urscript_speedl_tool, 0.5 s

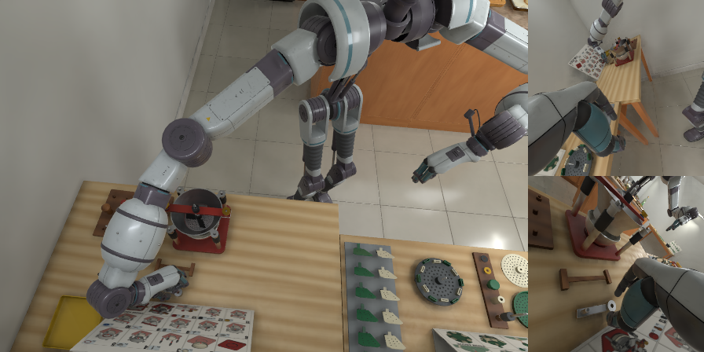R -255 1071 182, 15 98 -15, 79 -3 61, 21, tips 22 29 153, 23 87 155, 9 54 93. L 565 888 518, -3 100 1, 92 2 40, 23, tips 21 -28 153, 22 -88 154, 9 -54 93. Base. Camera 1113, 3 87 50, 100 -3 0

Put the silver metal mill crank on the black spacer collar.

speedl(in_tool([0.000, 0.000, 0.024, -0.01, 0.01, 0.00]), a=5) # right
rq_move(210) # right
set_thumb([0.000, 0.000, 0.000]) # right
set_index([0.000, 0.000, 0.000]) # right
set_middle([0.000, 0.000, 0.000]) # right
speedl(in_tool([0.000, 0.000, 0.000, 0.00, 0.00, 0.00]), a=5) # left
rq_move(205) # left
set_thumb([0.000, 0.000, 0.000]) # left
set_index([0.000, 0.000, 0.000]) # left
set_middle([0.000, 0.000, 0.000]) # left
set_base([0.000, 0.000, 0.000])
